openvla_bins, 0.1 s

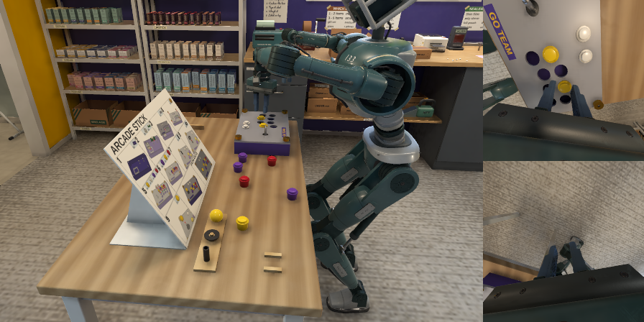R 224 -402 1640, 0 87 49, 85 -26 46, 25. L 78 -210 1332, 0 87 49, -86 -25 45, 30. Base. Camera 572, 0 -87 -49

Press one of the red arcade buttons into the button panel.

128 128 128 128 128 128 57 125 133 112 128 128 128 86 128 128 128
